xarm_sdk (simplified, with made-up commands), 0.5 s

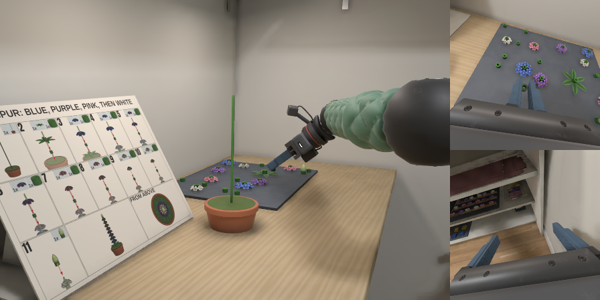R 455 -242 566, 84 0 -54, 0 -100 0, 110. L 905 124 839, 77 7 -64, 9 -100 0, 13. Base. Camera 492 1173 1082, 46 -87 -18, -88 -47 1
right.set_servo_cartesian([454.6, -241.9, 566.0, 179.8, -57.2, 0.1])
right.set_gripper_position(850)
left.set_servo_cartesian([905.1, 124.4, 838.7, 180.0, -50.2, 5.2])
left.set_gripper_position(103)
base.move(0.0, 0.0, 0.0)

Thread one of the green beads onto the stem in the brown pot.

right.set_servo_cartesian([454.4, -241.8, 565.0, 179.8, -57.2, 0.2])
left.set_servo_cartesian([878.0, 199.5, 924.4, 179.7, -50.1, 11.6])
left.set_gripper_position(75)
